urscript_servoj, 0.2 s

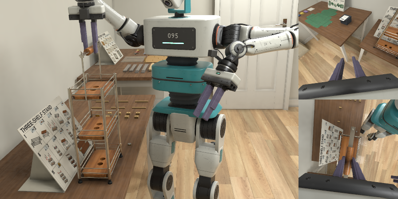R joints -38 146 58 84 -48 99 21, 445 -223 522, -4 -2 -100, -34 94 0, 26. L joints 115 77 -119 133 68 -49 37, 472 233 321, 57 -29 -77, -46 -89 0, 32. Torso joints 403. Base. Camera 1500 556 729, -85 -43 -31, -44 90 -4
servoj([-0.6594, 2.5515, 1.0174, 1.4697, -0.8459, 1.7360, 0.3696]) # right
rq_move(203) # right
servoj([2.0020, 1.3415, -2.0697, 2.3128, 1.1889, -0.8471, 0.6457]) # left
rq_move(190) # left
set_torso([0.403])
set_base([0.000, 0.000, 0.0000])

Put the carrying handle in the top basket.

servoj([-0.6660, 2.5607, 1.0161, 1.4546, -0.8407, 1.7465, 0.3638]) # right
rq_move(173) # right
servoj([2.0020, 1.3413, -2.0699, 2.3120, 1.1892, -0.8465, 0.6452]) # left
set_base([0.000, 0.000, 0.0004])
